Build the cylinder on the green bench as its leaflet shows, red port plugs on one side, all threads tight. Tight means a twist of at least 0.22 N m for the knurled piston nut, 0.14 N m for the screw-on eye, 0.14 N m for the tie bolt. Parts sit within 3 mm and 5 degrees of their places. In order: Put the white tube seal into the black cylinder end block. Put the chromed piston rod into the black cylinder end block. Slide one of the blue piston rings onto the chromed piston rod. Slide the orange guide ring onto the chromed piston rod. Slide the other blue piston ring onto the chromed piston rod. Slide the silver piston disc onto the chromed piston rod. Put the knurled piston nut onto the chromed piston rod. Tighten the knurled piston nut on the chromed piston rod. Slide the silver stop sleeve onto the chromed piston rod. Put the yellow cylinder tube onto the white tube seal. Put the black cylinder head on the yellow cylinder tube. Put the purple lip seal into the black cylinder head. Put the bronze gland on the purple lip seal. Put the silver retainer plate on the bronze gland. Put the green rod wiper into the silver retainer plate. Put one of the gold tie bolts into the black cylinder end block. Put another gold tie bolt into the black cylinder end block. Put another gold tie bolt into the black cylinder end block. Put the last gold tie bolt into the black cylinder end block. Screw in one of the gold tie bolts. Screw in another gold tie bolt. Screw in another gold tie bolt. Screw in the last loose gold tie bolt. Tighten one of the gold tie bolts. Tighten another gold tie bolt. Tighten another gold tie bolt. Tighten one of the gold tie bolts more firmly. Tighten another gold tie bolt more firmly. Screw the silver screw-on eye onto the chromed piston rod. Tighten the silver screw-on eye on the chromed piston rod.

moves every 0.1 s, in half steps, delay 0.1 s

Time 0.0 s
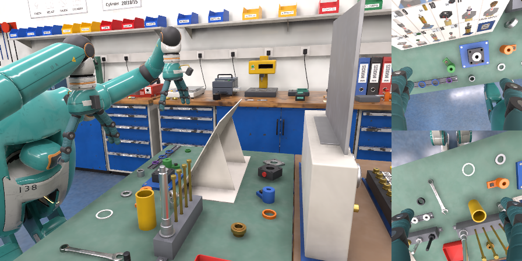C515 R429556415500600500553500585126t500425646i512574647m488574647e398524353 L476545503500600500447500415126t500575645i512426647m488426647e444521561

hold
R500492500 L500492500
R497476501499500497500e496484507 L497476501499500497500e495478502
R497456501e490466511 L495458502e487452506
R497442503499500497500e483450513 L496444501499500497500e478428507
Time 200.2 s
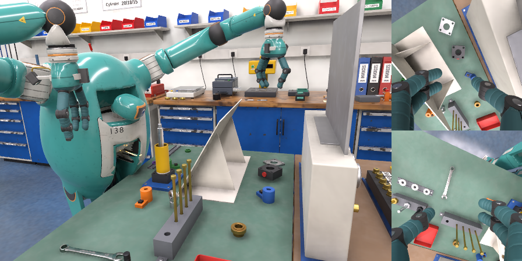C515 R427540401500600500490500599066t500458645i512540647m488541647e356494380 L562529490500600500565500424044t500531645i512470647m488470647e522482552

hold
R500500500
Lt500503500i500498500m500498500
L500522500t500511500i500489500m500489500
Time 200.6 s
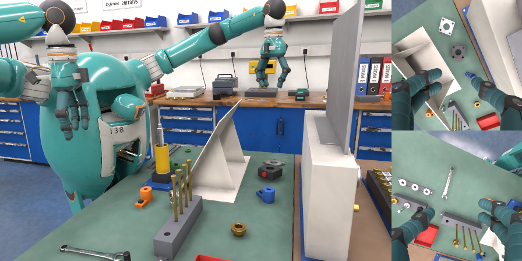C515 R427539401500600500490500599066t500458645i512540647m488541647e356494380 L562528490500600500565500424044t500531645i512470647m488470647e522482552

L500550500t500519500i500481500m500481500
L501576498t500517500i500482500m500483500
L501592498
L498598499
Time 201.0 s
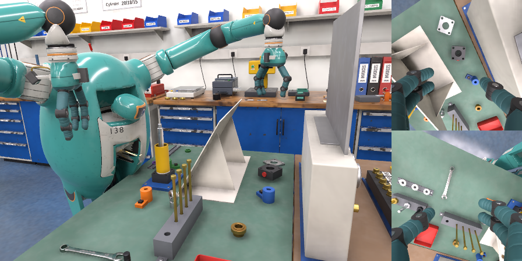C515 R427539401500600500490500599066t500458645i512540647m488541647e356493380 L562538490500600501565500424075t500547646i512455647m488455647e524486553

L498600499
L498600499
L496600499e509532499
L499600497e508532494
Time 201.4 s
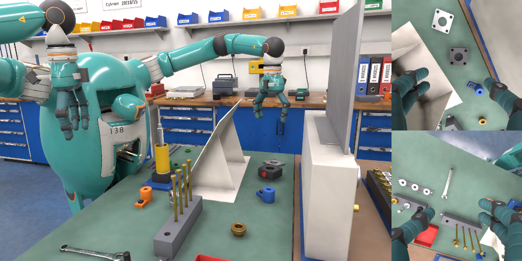C515 R427539401500600500490500599066t500458645i512540647m488541647e356493380 L562560490500600501565500424083t500551645i512450647m488451647e526494555

L499598497498502499500e510538491
L501598498e510542489
L503590497
L503578499
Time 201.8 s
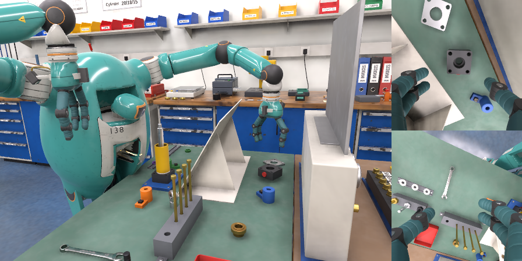C515 R427539401500600500490500599066t500458645i512540647m488541647e356493380 L562582489500600500564500423083t500551645i512450647m488451647e528502552

L502554501
L500530500
hold
hold
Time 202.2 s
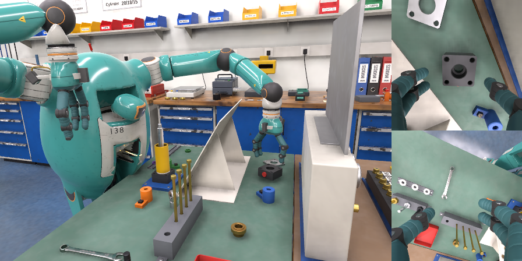C515 R427539401500600500490500599066t500458645i512540647m488541647e356493380 L562595489500600500564500423083t500551645i512450647m488451647e529508550

L500500500
hold
L500506500500496500500
L502520501500488500500
L503532499500484500500
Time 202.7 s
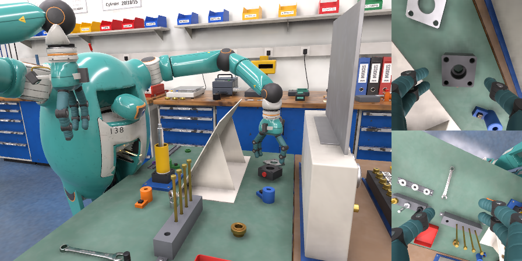C515 R427539401500600500490500599066t500458645i512540647m488541647e356493380 L562596489500600500565500424083t500551645i512450647m488451647e529509550

L503538499500486500500
L502536501500490500500
L501528503500494500500
L499522502
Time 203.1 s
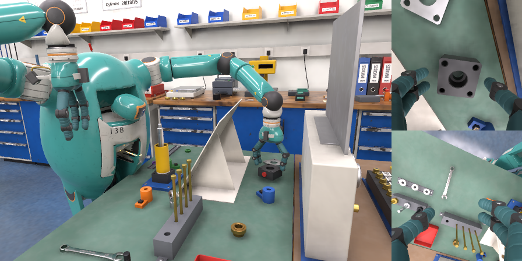C515 R427540401500600500490500599066t500458645i512540647m488541647e356494380 L563603489500600500572500431083t500551645i512450647m488451647e530513548

L500518500
L501514498
hold
hold
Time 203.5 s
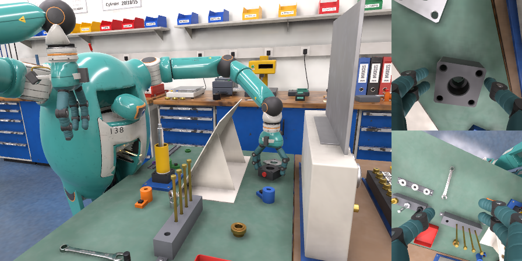C515 R427539401500600500490500599066t500458645i512540647m488541647e356493380 L563608489500600500573500432083t500551645i512450647m488451647e530515547

hold
Lt500493500i500504500m500504500
hold
Li500504500m500504500
Lt500498500i500504500m500505500
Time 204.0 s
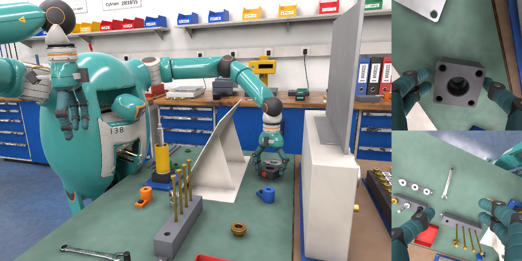C515 R427539401500600500490500599066t500458645i512540647m488541647e356493380 L563608489500600500573500432075t500545645i512453647m488454647e530515547

Li500505500
Lm500505500
Lt500496500i500505500m500505500
Lt500495500i500505500m500505500
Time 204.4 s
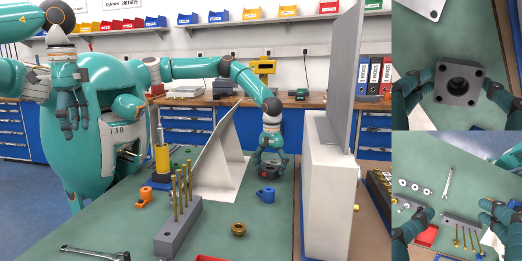C515 R427539401500600500490500599066t500458645i512540647m488541647e356493380 L563608489500600500573500432069t500544645i512457647m488458647e530515547

Li500505500m500505500
Lt500501500i500505500m500500499
L499500502i500505500
Li500505500
Li500505500
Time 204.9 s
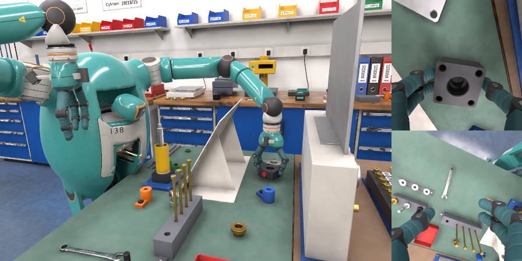C515 R427539401500600500490500599066t500458645i512540647m488541647e356494380 L563608489500600500573500432065t500544646i512463647m488460646e530515547

Lt500487499i500508499m500509500
Lt500474495i500517496m500518498
Lt500464491i500525493m500526495
Lt500466491i500525493
Lt500465490i500527492m500527494
R500500500 L500498500
L500492500
L499484502
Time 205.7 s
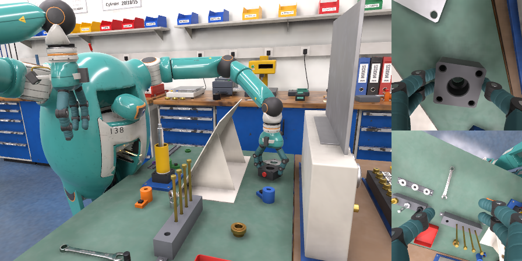C515 R427539401500600500490500599066t500458645i512540647m488541647e356494380 L563608489500600500573500432060t500541645i512465647m488463646e530515547

L500474500
L499464497
L496452494
L492436493
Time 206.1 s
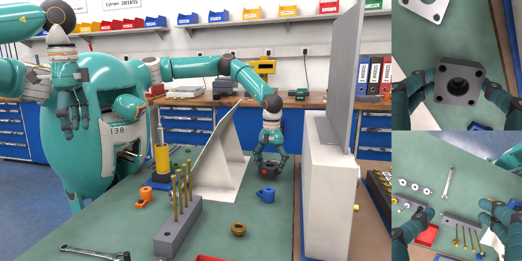C515 R427539401500600500490500599066t500458645i512540647m488541647e356493380 L563605489500600500573500432060t500541645i512465647m488463646e530513549

L484418490
L480406489e492448510
L479398487e491446508
L479392487e489450507
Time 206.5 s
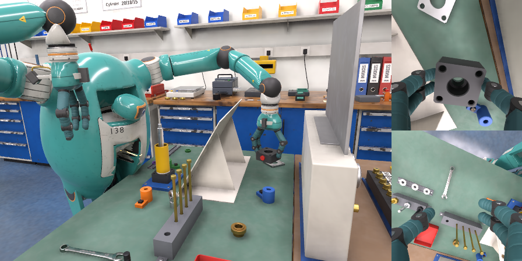C515 R427539401500600500490500599066t500458645i512540647m488541647e356493380 L560588487500600500573500432060t500541645i512465647m488463646e529504551

L477394486e490454505
L477394486e489454502
L473398487e489460501
L475390487e485456499
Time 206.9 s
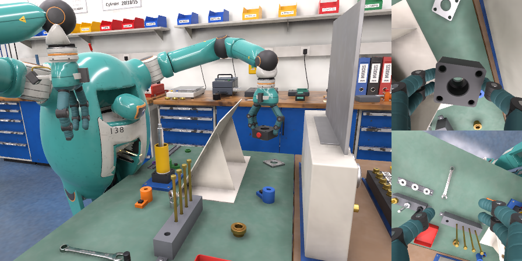C515 R427540401500600500490500599066t500458645i512540647m488541647e356494380 L555566484500600500573500432060t500541645i512465647m488463646e527494552

L477392488e485456495
L477394488e486460491
L468404483e486462487
L451410475
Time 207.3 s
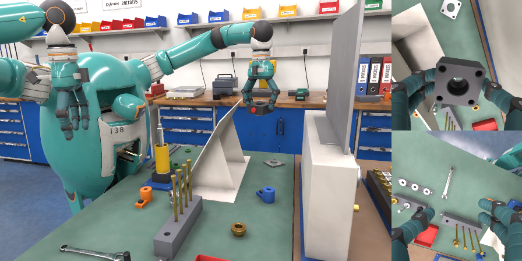C515 R427540401500600500490500599066t500458645i512540647m488541647e356494380 L550543482500600500573500432060t500541645i512465647m488463647e523485552

L430436464
L413466451
L409486446
L409492446
